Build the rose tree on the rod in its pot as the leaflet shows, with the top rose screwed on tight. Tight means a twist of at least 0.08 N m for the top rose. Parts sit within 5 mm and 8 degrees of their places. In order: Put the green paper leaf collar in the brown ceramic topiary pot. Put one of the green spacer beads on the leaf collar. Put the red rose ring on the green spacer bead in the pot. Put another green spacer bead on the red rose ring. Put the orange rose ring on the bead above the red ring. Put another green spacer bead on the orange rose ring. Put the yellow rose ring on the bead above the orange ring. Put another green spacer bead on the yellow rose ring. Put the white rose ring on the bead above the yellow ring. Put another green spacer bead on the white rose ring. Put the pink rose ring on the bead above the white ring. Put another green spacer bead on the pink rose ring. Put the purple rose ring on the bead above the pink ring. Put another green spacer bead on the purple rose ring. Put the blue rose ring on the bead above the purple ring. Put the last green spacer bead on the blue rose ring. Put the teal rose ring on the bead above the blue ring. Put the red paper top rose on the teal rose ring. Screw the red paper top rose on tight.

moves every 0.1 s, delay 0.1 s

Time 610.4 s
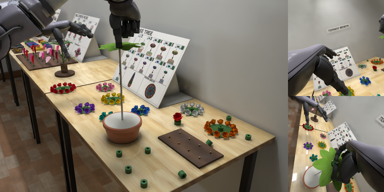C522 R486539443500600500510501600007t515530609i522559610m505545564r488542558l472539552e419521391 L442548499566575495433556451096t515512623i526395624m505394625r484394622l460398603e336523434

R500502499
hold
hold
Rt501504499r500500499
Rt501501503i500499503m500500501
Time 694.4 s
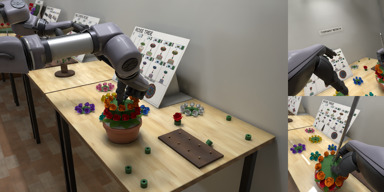C522 R487580442467593518556503583003t515533624i521558626m505545563r488543555l472540551e419525377 L444548495565575485426556463096t515512623i526395624m505394625r484394622l460398603e335524441

Rt500499500i500501500
hold
Rt500499500i500501500
hold
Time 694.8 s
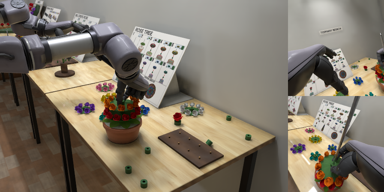C522 R487580442467593518556503583006t515532624i522560626m505545563r488543555l472540551e419525377 L444548495565575485426556463096t515512623i526395624m505394625r484394622l460398603e335524441

Rt500497500i500503500
Rt501494500i501507500m500499503r500499503l500499502
Rt500492500i501508500m500499507r500498506l501498505
Rt500495500m500498507r500498507l501498506
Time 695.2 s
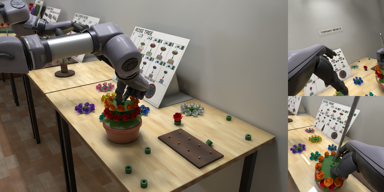C522 R487580442467593518556503583014t515526625i522566626m505544566r488542558l473539553e419525377 L444548495565575485426556463096t515512623i526395624m505394625r484394622l460398603e335524441

Rm500500506r500498506l500499505
Rm500500505r500499504l500500504
Rr500500503l500500502
Rr500500502
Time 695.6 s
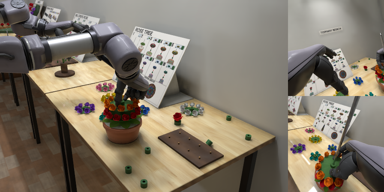C522 R487580442467593518556503583017t515524624i522569626m505543574r489540565l473538559e419525377 L444548495565575485426556463096t515512623i526395624m505394625r484394622l460398603e335524441

hold
hold
R500488500t500501500
R501478499
R513482494
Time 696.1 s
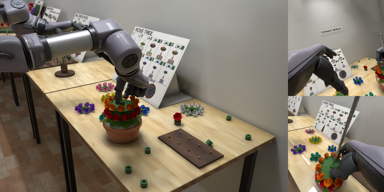C522 R487575442467593518556503583017t515524624i522569626m505543574r489540566l473538559e419525376 L444548495565575485426556463096t515512623i526395624m505394625r484394622l460398603e335524441

R526491488
R532496482500503500500
R530500477500507500500
R523506471500511500500
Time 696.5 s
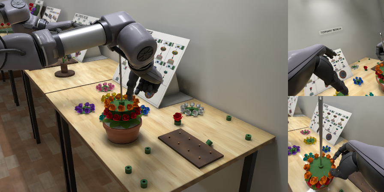C522 R499573435468593520560503580016t515525624i522569626m505543574r489540566l473538559e428523370 L445548495565575485426556463096t515512623i526395624m505394625r484394622l460398603e335525441

R519511467500515500500
R514517469500516500500
R511523474500515499500
R505532482500513499500
